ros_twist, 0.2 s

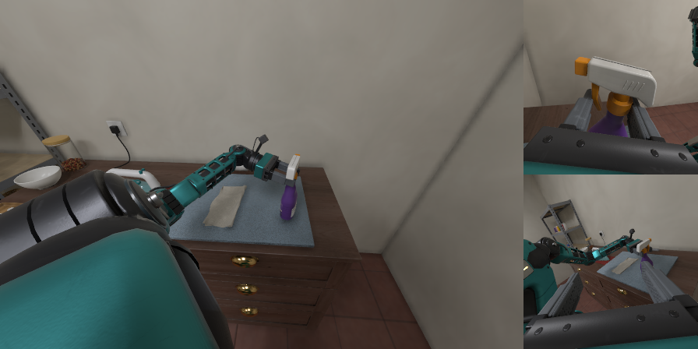R 346 -53 386, -5 99 -10, 99 4 -14, 94. L 487 351 203, 43 -88 -18, -90 -44 -1, 53. Camera 99 67 532, 54 62 -56, 75 -66 0

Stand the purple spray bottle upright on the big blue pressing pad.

right_twist: {linear: {x: 0.000, y: 0.000, z: 0.000}, angular: {x: 0.00, y: 0.00, z: 0.00}}
right_gripper: {position: 0.094}
left_twist: {linear: {x: -0.011, y: 0.013, z: -0.074}, angular: {x: 0.00, y: 0.00, z: 0.00}}
left_gripper: {position: 0.041}
